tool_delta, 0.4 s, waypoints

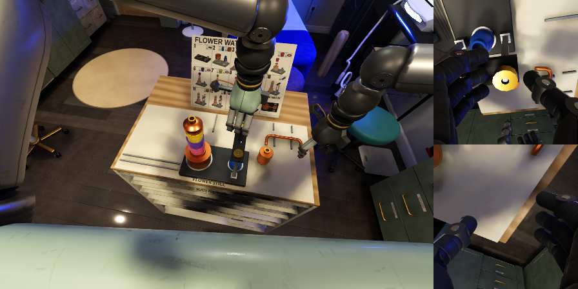R 317 523 306, 0 100 0, 93 1 38, 64, tips 0 -41 145, 23 40 146, 0 40 147, -23 40 147. L 76 432 351, 1 100 0, 39 0 92, 38, tips 0 29 145, 23 -26 146, 0 -27 147, -23 -26 146. Base. Head 3 58. Camera 1516, 0 85 53, 100 0 0

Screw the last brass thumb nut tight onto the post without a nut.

R500500500500500500501t500500500i500500500m500500500r500500500 L499498501500501397501t500501500i500500500m500500500r500501500 B500500500
